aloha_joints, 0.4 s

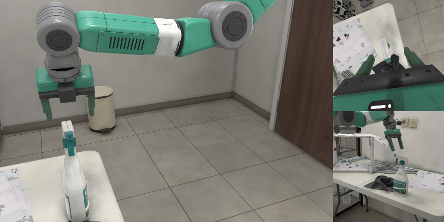R joints 38 44 8 55 -29 -100 -90, 401 -469 1051, -30 -27 -92, -67 75 0, 83. Torso joints 396. Base. Camera 907 6 1351, -83 -38 -41, -41 91 0
[0.656, 0.772, 0.135, 0.957, -0.511, -1.737, -1.563, 0.75, 0.396, 0.000, 0.000, 0.000]

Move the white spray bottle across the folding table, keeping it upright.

[0.660, 0.794, 0.116, 0.915, -0.522, -1.710, -1.586, 0.75, 0.396, 0.000, 0.000, 0.000]
